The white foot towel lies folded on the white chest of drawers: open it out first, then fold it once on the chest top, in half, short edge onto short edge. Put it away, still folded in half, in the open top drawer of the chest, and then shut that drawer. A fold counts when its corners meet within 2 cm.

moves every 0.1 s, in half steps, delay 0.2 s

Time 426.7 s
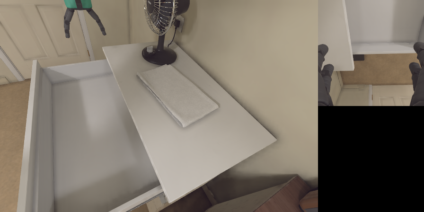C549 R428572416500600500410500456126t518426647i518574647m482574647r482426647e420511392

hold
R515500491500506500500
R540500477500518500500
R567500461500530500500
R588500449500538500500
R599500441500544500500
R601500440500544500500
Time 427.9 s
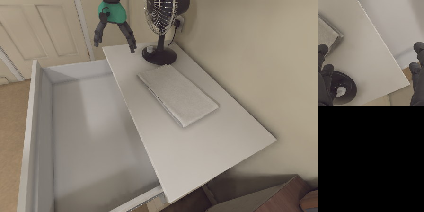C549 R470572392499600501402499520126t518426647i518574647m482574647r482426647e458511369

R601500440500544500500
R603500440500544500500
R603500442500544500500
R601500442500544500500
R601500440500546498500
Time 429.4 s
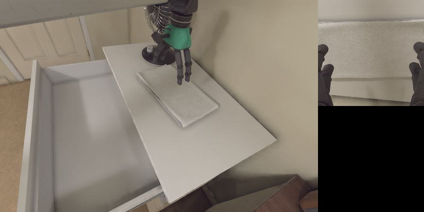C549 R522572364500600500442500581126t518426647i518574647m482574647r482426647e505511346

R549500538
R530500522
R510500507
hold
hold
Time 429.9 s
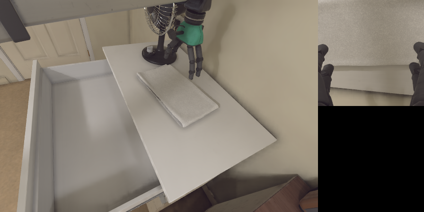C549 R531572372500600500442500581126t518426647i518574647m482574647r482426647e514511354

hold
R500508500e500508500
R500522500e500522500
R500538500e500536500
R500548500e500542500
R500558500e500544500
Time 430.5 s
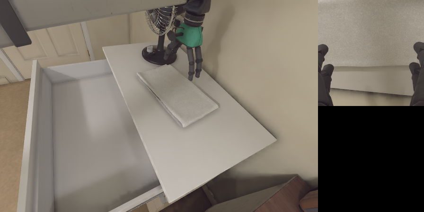C549 R531575372500600500442500581126t518426647i518574647m482574647r482426647e514515354

R500556500e500542500
R500556500e500542500
R500554500e500542500
R500554500e500542500
R500554500e500542500
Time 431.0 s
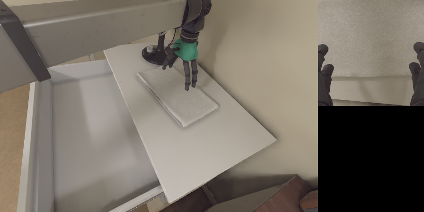C549 R531588372500600500442500581126t518426647i518574647m482574647r482426647e514528354

R500552500e500542500
R500542500e500542500
R500526500e500526500
hold
hold
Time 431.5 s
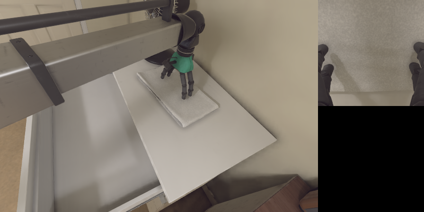C549 R531600372500600500442500581126t518426647i518574647m482574647r482426647e514539354

hold
hold
R500502500
R500504500
R500506500
R500508500
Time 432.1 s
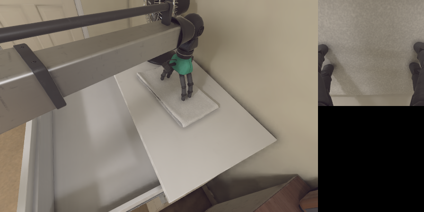C549 R531600372500600500442500581126t518426647i518574647m482574647r482426647e514539354

R500508500
R500508500
R500510500
R500510500
R500510500
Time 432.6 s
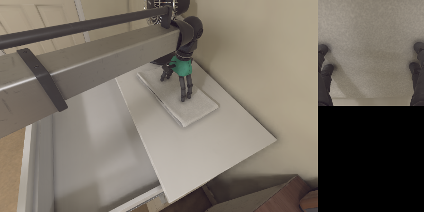C549 R531602372500600500442500581126t518426647i518574647m482574647r482426647e514541354

R500498500e500496500
hold
hold
hold
hold
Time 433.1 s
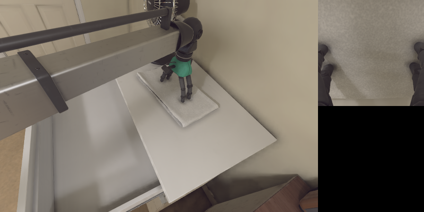C549 R531603372500600500442500581126t518426647i518574647m482574647r482426647e514541354

R499502492500516500500
R497502484500534500500
R496500474500550500500
R495500465500560500500t501500500r500499500
R495502463500566500500
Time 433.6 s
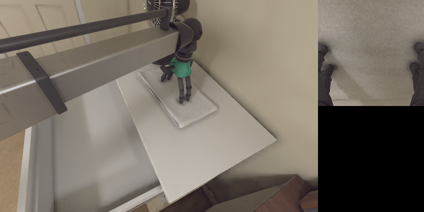C549 R530603370500600500456500590126t518426647i518574647m482575646r482427647e513541351

R495502463500568502500
R493502463500568502500r500498499
R493500463500568500500m500499501
R493500463500570500500
R495500463500568500500m500498501
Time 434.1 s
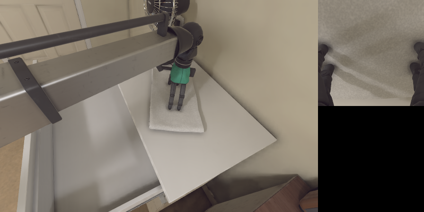C549 R529603360500600500516500599126t518426647i518574646m482575646r482427647e511541341

R495502463500568500500
R493502463500568500500r500497499
R493502463500568502500t500499500
R493500463500568502500
R493500463500568500500m500499500
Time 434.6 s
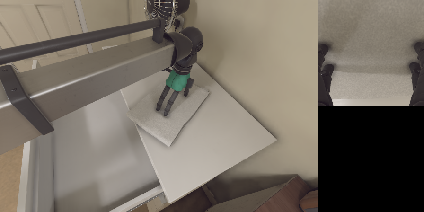C549 R527603350500600500572500570126t519426647i518574647m482574647r482426647e509541332

R493500461498570500500
R493502463498568500500m500499500
R493502463500568500500
R493500463500568500500
R495500463500568500500
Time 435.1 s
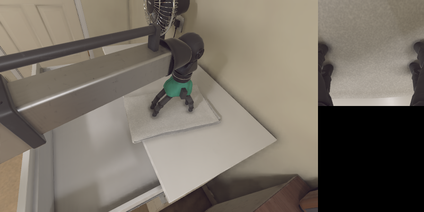C549 R525603340500600500599500513126t518426647i518574647m482574647r482426647e507541322

R495502463500568500500
R493502463500568500500
R493500465498568500500t501500500
R493500465498570500500r500499499
R495502463500568500500t501501500
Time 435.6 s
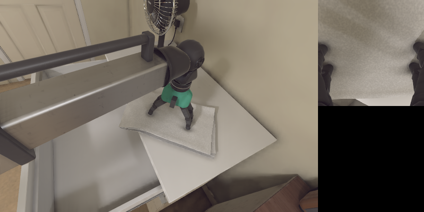C549 R524603330500600500588500452126t518425647i518573647m482573647r482425646e504541313

R495502463500566500500i500502500
R496500472500554500500
R498500480500536500500i500502499m500501500r500500501
R499500490500520502500t500501500r500501501
hold
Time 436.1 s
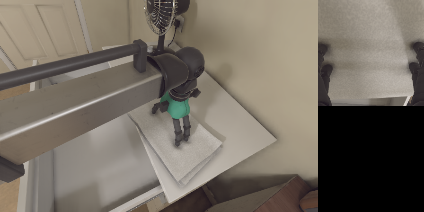C549 R522603322500600500549500413126t519425646i518573647m482573647r482425646e502541305

R500502500i500502499
Ri500502499r500501500
R500500500t500501501
R500490500e498488500
R500474500e498474500
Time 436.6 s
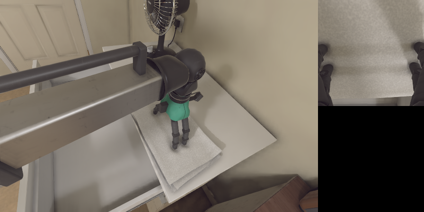C549 R522603321500600500544500410126t519426646i518574646m482574647r482426646e503541305

R500460500e498462500
R500456500i500500501e498456500
R500462500i500499501e498462500
R500476500e498476500
Rt500499500
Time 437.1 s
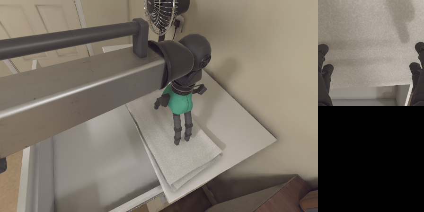C549 R522593321500600500544500410126t519427647i518575646m482574647r482426646e503532305

hold
hold
hold
R514500479t500505500i500495500m500496500r500505500
R528500454500498500500t500512500i500488500m500488500r500513500
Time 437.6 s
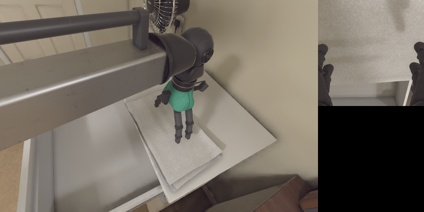C549 R522592321500600500544500410126t519426647i518574647m482574647r482426646e503531305

R540500429m500489500r500512500
R549500416500498500500t500509499i500490499m500489499r500511499
R553500408t500506500i500490500m500489500r500512500
R551500410498498500500t500506500i500489500m500489500r500512500
R539500431t500506500i500488500m500488500r500513500
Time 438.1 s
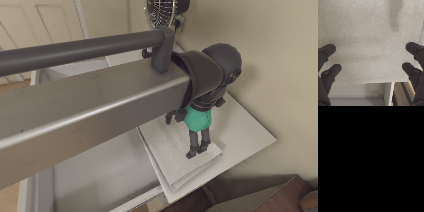C549 R533592301499600500545501411102t519440647i518558647m482558647r482444646e513531288

R528500454500498498500t500507500i500489500m500489500r500512500
R514500477t500507500i500489500m500488500r500512500
R505500492t500508500i500489500m500490500r500505500
Rt500509500i500495500m500495500r500504500
Rt500509500i500496500m500497500r500502500
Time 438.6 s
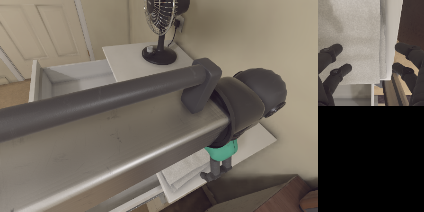C549 R540592290500600500546500411074t519451647i518541647m482540647r482461646e518531278

Rt500509500m500498500
Rt500505499i500487498m500487498r500512498
Rt500501500i500499500m500499500r500501500
R500504500t500501500
R500514500e502514502
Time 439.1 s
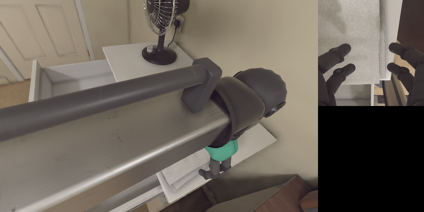C549 R540592290500600500546500411054t519462647i518532646m482532646r482468646e518531278

R500528500e502528502
R500540500e502538500
R500540500e502540500
R500528500e502528500
R500512500e502512502
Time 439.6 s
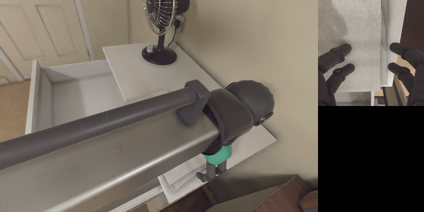C549 R540600290500600500546500411058t519463647i518537647m482537647r482464646e518539278

hold
hold
Rt500505500i500495500m500495500r500505500
hold
Rt500505500i500495500m500495500r500505500
Rt500505500i500495500m500495500r500505500
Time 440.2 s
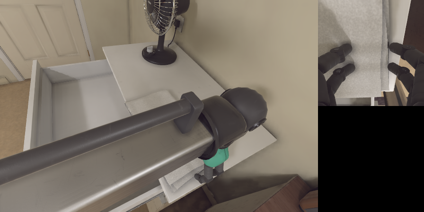C549 R540602290500600500546500411052t519466647i518534647m482534647r482466647e518540278

Rt500506500i500495500m500495500r500505500
Rt500506500i500494500m500495500r500505500
Rt500506500i500494500m500494500r500505500
Rt500506500i500494500m500494500r500505500
Rt500506500i500494500m500494500r500505500
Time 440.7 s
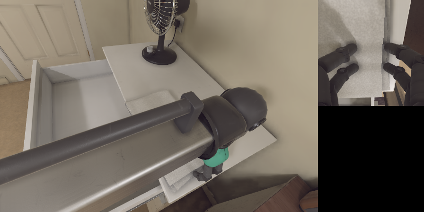C549 R540602290500600500546500411037t519473647i518527647m482527647r482472647e518540278

Rt500506500i500494500m500494500r500505500
Rt500506500i500494500m500494500r500505500
Rt500507500i500494500m500494500r500506500
Rt500507500i500494500m500494500r500506500
Rt500507499i500494499m500494499r500506499
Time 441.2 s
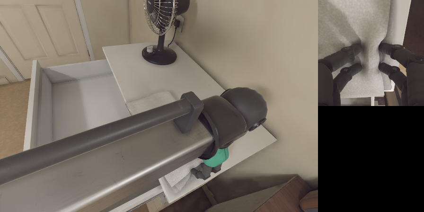C549 R540602290500600500546500411021t519482647i518518647m482518647r482477647e518540278

Rt500507499i500494499m500494499r500506499
Rt500507499i500494500m500494500r500506500
Rt500506499i500495500r500505500
Rt500507499i500494500m500495500r500505500
Rt500502499i500492499m500494499r500506499
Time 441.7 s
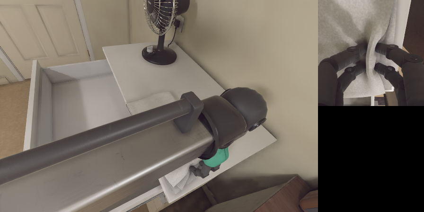C549 R540602290500600500546500411008t519489647i518512648m482511647r482484647e518540278

Rm500494499r500506499
Ri500496498m500494499r500506499
Rm500493499r500507499
R500498500t500502499m500493499
R500486500t500503499i500495498m500496498r500504498e502486502
R500470500t500506498i500489496m500490495r500509496e502470502
R500458500t500510496i500485494m500485493r500514494e502460502
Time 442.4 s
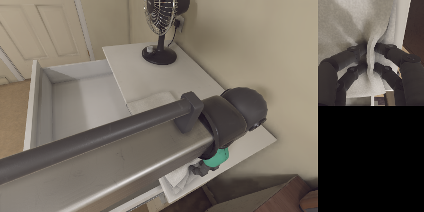C549 R540601290500600500546500411007t519488647i518511648m482508649r482487648e518539278

R500456500t500511495i500483492m500484492r500516493e502456502
R500464500e502464502
R500482500i500484493e502482500
hold
hold
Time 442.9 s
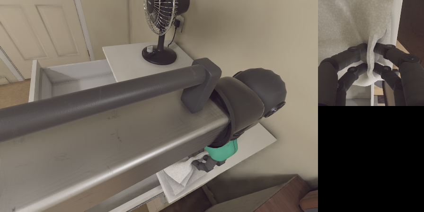C549 R540591290500600500546500411003t519490647i518509647m482507647r482488647e518529278

hold
hold
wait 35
R490500519
R479500542
R469500566
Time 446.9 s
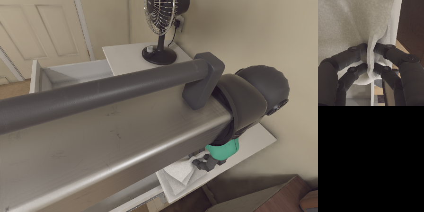C549 R540591290500600500546500411003t519490647i518509647m482507647r482488647e517530279

R462500579
R457500585
R457500585
R459500585
R459500585
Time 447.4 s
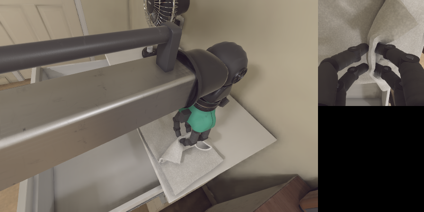C549 R530591310500600500546500411003t519490647i518509647m482507647r482488647e508530298

R457500585
R457500583
R459500583
R460500581
R467500566
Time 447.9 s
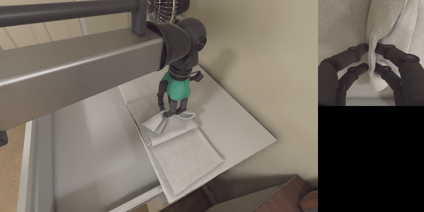C549 R518591334500600500546500411003t519490647i518509647m482507647r482488647e498530319

R478500544
R490500521
hold
hold
R500500500
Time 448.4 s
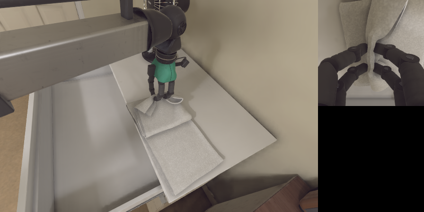C549 R512591347500600500546500411003t519490647i518509647m482507647r482488647e494530329

R498500504
R488500523
R476500546502500496500
R464500571503500492500
R455498589505500492500
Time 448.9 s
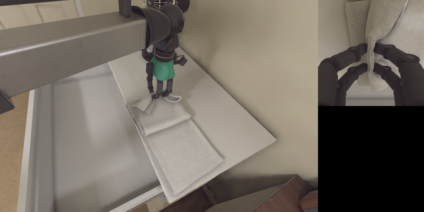C549 R509591352501600501546500411003t519490647i518509647m482507647r482488647e491530333

R450498598505500490500
R450498596505500490500
R450498596505500492500
R450498596505500492500
R450498596505500490500
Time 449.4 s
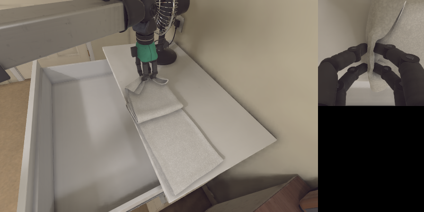C549 R496591378510599504546499411003t519490647i518509647m482507647r482488647e475529355

R451498594505500490500
R452498597505500492500
R452496597505500492500
R452494597505498490500
R453496593505498492500
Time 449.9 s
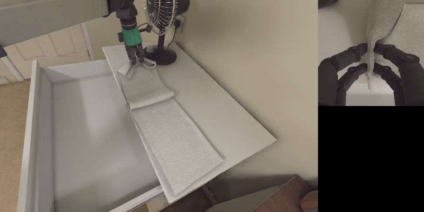C549 R482590405518598508546499411003t519490647i518509647m482507647r482488647e459530378

R462498573504500494500
R476498550
R488498525502500498500
hold
hold
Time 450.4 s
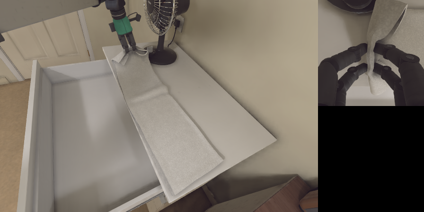C549 R474589423523597511546499411003t519490647i518509647m482507647r482488647e449529393

R500500498
hold
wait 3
R500506500e500508500
R500522500e500522500
R500538500e500536502
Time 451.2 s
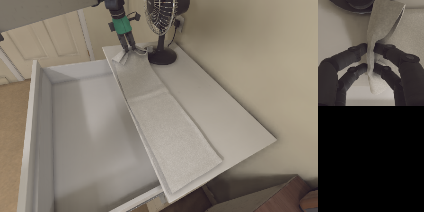C549 R473589423523597511546499411003t519490647i518509647m482507647r482488647e449530393

R500548500e502542502
R500546500e500544502
R500538500e500538500
R500522500e500522500
hold
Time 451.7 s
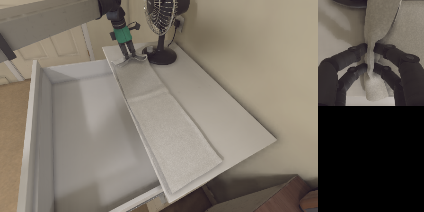C549 R473601423523597511546499411003t519490647i518509647m482507647r482488647e449541393

hold
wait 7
Rt500504498i500492496m500493496r500509496
Rt500491500i500507499m500509499r500495499
Rt500482500i500519500m500521500r500484500
Rt500481500i500521500m500523500r500481500
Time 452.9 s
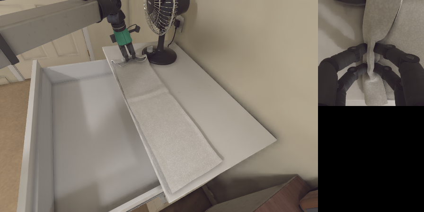C549 R473601423523597511546499411006t519488646i518510647m482508646r482487646e449542393

Rt500488500m500521500r500484500
Rt500496500i500507500m500515500r500493500
Rm500510500r500499500
hold
Rm500502500
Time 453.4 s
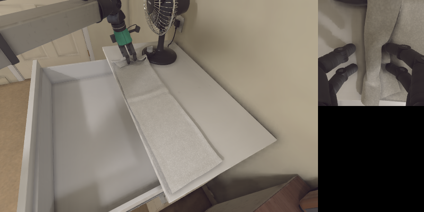C549 R473601423523597511546499411044t519470647i518530647m482535646r482469646e449542393

Rm500496500
Rm500494501
hold
Rm500496500
hold
hold
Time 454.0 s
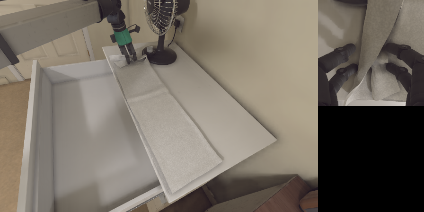C549 R473601423523597511546499411044t519470647i518530647m482532647r482470646e449542393

hold
R486500527
R472500556
R465500567
R467500560
R481500537
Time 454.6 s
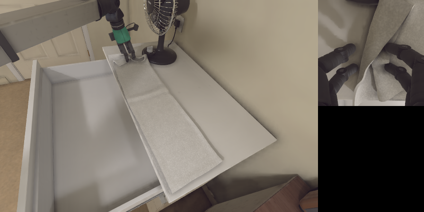C549 R469601431523597511546499411044t519470647i518530647m482530646r482470646e445542402

hold
R498500500
R498500500
hold
hold
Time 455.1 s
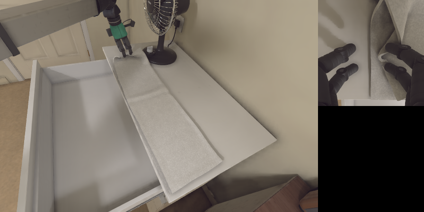C549 R466601437523597511546499411044t519470647i518530647m482530646r482470646e443542407

R500498500
R500486500e500486502
R500470500e500470502
R500456500e498460500
R500450500e496456500
R500452500e498456500
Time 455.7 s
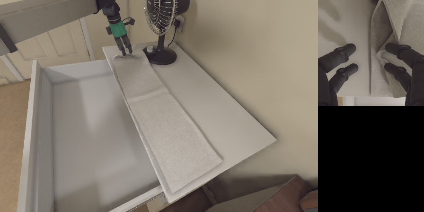C549 R466597437523597511546499411044t519470647i518530647m482530646r482470646e443536407

R500462500e502462502
R500478500e502478502
hold
hold
hold
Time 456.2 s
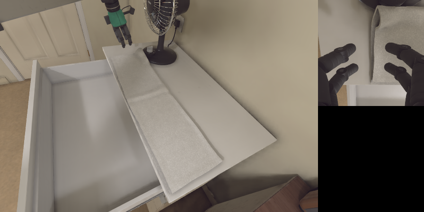C549 R466587437523597511546499411044t519470647i518530647m482530646r482470646e443528407

hold
R514502473496492500500t500497500i500503500m500503500r500497500
R531502442494480500500
R545502413492470501500
R552502396490466503500
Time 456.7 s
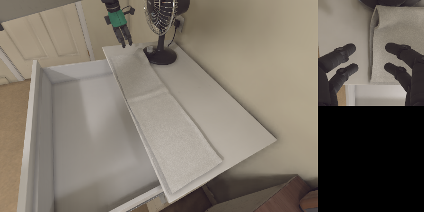C549 R468588433523597510551498414047t519468647i518531647m482531646r482469646e446528401

R557502388490462503500
R559502384490460503500
R557502386490462503500
R557504388490462503500
R559504386490462503500
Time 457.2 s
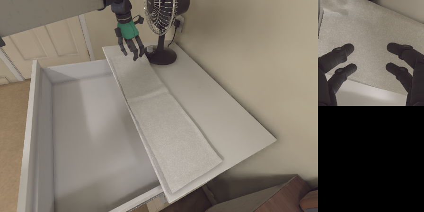C549 R483589403517598509577492437050t519467647i518533647m482533646r482467646e462528373

R559502386492462503500
R557502386492460503500
R557502386492460503500
R557502388492460503500
R559502388492460503500
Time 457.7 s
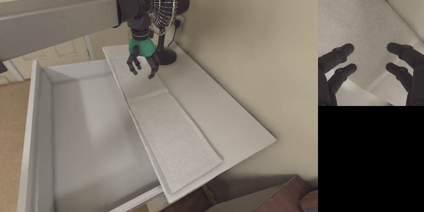C549 R499589371511599506595491471050t519467647i518533647m482533646r482467646e479528345

R559500388494462504500
R557500386494462506500
R555500386494460506500
R559502388494460504500
R559502388496460504500
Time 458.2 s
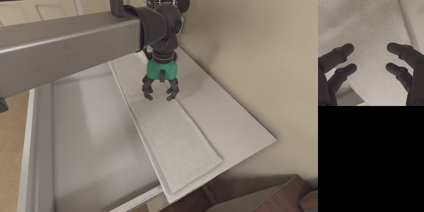C549 R515590340505600503600495508050t519467647i518533647m482533646r482467646e496528318

R555500392496462506500
R543498413496470506500
R531500442498480504500
R516500471498490500500
hold
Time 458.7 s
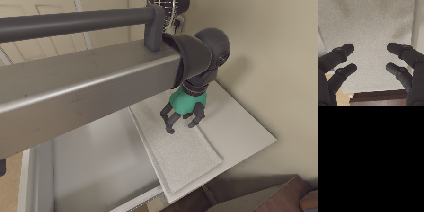C549 R529590312500600500591500541050t519467647i518533647m482533646r482467646e510528296

hold
R500500502500500500500
R500502500
R498510500e500510500
R500526500e500526500
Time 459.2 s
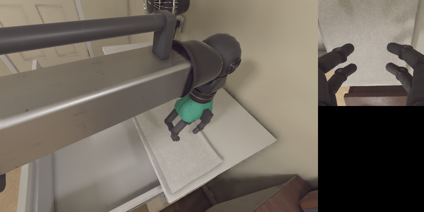C549 R531590310500600500590500543050t519467647i518533647m482533646r482467646e510528296

R500540500e500538500
R500548500e500544500
R500544500e500544500
R500534500e500534502
R500516500e500516500
